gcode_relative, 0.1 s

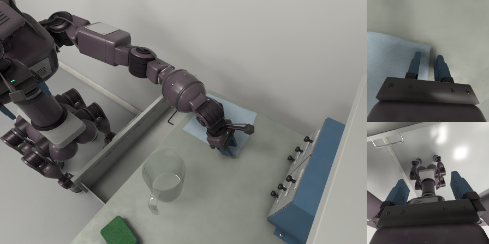R 523 -84 1136, 0 0 -100, 0 -100 0, 94. L 1012 245 907, 49 10 -87, 11 -99 -6, 32. Camera 1100 -144 1565, -35 47 -81, 81 59 -1

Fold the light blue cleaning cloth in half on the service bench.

T2 G91 G1 X0.1 Y-0.1 Z-2.1
